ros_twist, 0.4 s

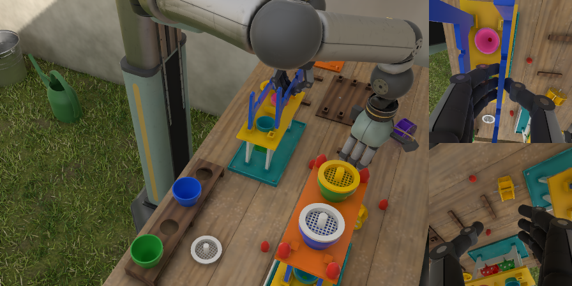R 545 -169 203, 0 0 -100, -35 -94 0, 52, tips 0 -36 145, 23 35 147, 0 35 147, -23 35 147. L 320 -31 234, -6 0 -100, 100 0 -5, 2, tips 0 12 144, 23 -7 146, 0 -8 146, -23 -8 146. Base. Camera 530 -895 943, -31 62 -72, 90 44 -1

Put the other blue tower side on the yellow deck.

right_twist: {linear: {x: 0.001, y: 0.000, z: 0.000}, angular: {x: 0.00, y: 0.00, z: 0.00}}
right_gripper: {position: 0.053}
right_thumb: {thumb_x: 0.000, thumb_y: 0.000, thumb_z: 0.000}
right_index: {index_x: 0.000, index_y: 0.000, index_z: 0.000}
right_middle: {middle_x: 0.000, middle_y: 0.000, middle_z: 0.000}
right_ring: {ring_x: 0.000, ring_y: 0.000, ring_z: 0.000}
left_twist: {linear: {x: -0.014, y: -0.019, z: -0.022}, angular: {x: 0.00, y: 0.01, z: 0.00}}
left_gripper: {position: 0.000}
left_thumb: {thumb_x: 0.000, thumb_y: 0.000, thumb_z: 0.000}
left_index: {index_x: 0.000, index_y: 0.000, index_z: 0.000}
left_middle: {middle_x: 0.000, middle_y: 0.000, middle_z: 0.000}
left_ring: {ring_x: 0.000, ring_y: 0.000, ring_z: 0.000}
cmd_vel: {linear: {x: 0.000, y: 0.000}, angular: {z: 0.000}}
